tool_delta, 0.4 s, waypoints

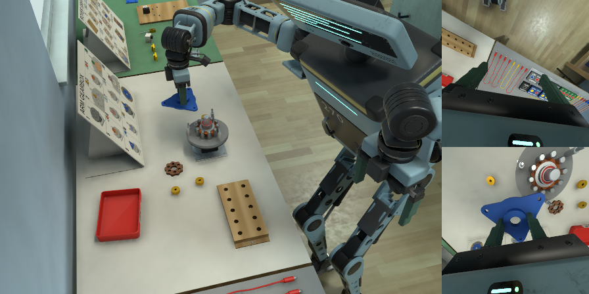R -159 902 1198, -1 100 -1, 23 0 -97, 47. L 280 673 560, 0 100 0, 49 0 -87, 110. Base. Camera 1894, -2 69 73, 100 4 0

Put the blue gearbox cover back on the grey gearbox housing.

R552572471500501499490 L500500500500500500500 B500500500
